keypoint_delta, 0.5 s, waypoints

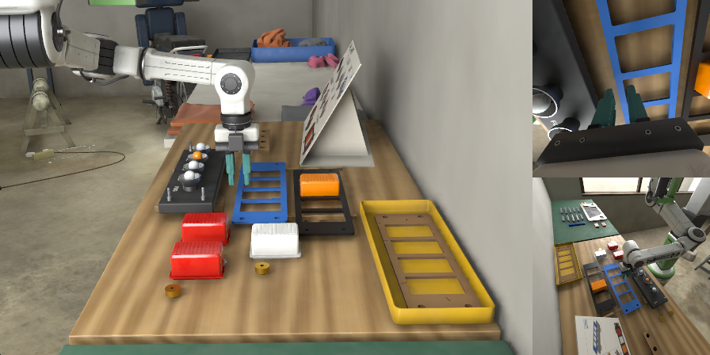R -74 486 1317, 1 100 0, 100 -1 -2, 24. Base. Camera 533, -1 35 94, 100 3 0

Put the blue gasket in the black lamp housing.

R500525499499500499499500499 B500500500
